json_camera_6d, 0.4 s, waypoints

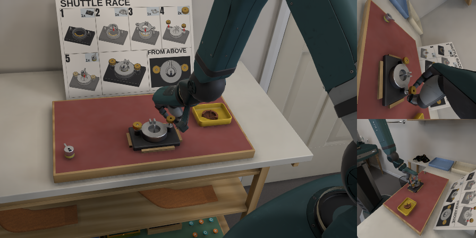R -20 -4 977, 10 54 84, -79 -47 39, 10, tips 15 29 124, 15 63 125, 6 44 67. Base. Camera 689, 9 -78 -62
{"arm": {"position": [-0.020, -0.004, 0.977], "rotation": [-0.601, 0.705, -0.378, -0.793, -0.466, 0.392], "gripper": 0.010, "thumb": [0.015, 0.029, 0.124], "index": [0.015, 0.063, 0.125], "middle": [0.006, 0.044, 0.067]}, "base": [0.000, 0.000, 0.000]}

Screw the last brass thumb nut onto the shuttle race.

{"arm": {"position": [-0.021, -0.001, 0.979], "rotation": [-0.601, 0.705, -0.378, -0.793, -0.466, 0.392], "gripper": 0.000, "thumb": [0.016, 0.034, 0.123], "index": [0.016, 0.059, 0.124], "middle": [0.006, 0.044, 0.067]}, "base": [0.000, 0.000, 0.000]}
